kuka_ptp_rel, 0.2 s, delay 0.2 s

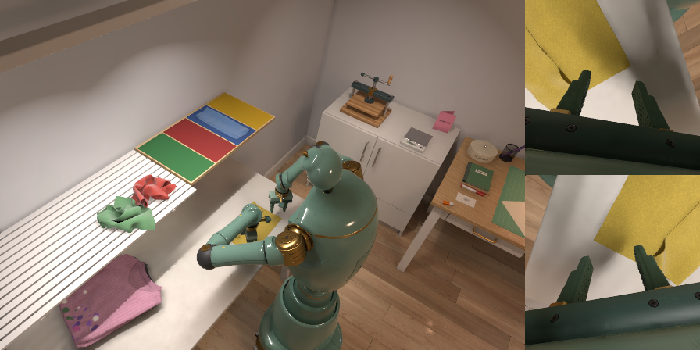R joints 71 43 -91 129 94 -104 -16, 337 -142 849, 2 2 -100, 70 72 3, 54. L joints 75 35 -95 126 95 -103 -9, 335 105 850, 2 -2 -100, -72 70 -3, 54. Torso joints 318. Base. Camera -220 960 2302, 37 -61 -70, -81 -58 8

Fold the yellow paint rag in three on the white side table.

R: PTP_REL {A1 -2.26, A2 -0.04, A3 -0.55, A4 -0.71, A5 -3.11, A6 1.16, A7 -0.78}
L: PTP_REL {A1 -2.16, A2 -0.20, A3 -0.64, A4 -0.77, A5 -2.92, A6 0.87, A7 -0.51}
